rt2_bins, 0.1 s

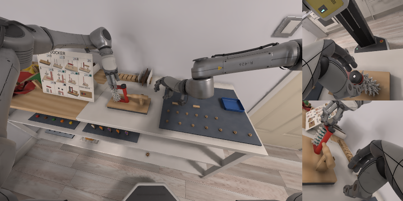R 577 -52 134, 31 28 -91, 66 62 42, 40, tips 14 23 134, 26 79 135, 7 79 136, -11 43 71. L 630 220 159, -1 0 -100, 91 41 0, 41, tips 14 -22 134, 26 -79 136, 7 -79 136, -11 -44 71. Base. Head 0 46. Camera 137 0 531, 70 0 -72, 0 -100 0

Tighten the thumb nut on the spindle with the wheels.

0 128 128 128 128 128 128 157 128 128 128 128 128 128 128 128 128 128 128 128 128 128 128 128 128 128 181 128 128 128 128 128 128 128 128 128 128 128 128 128 128 128 128 128
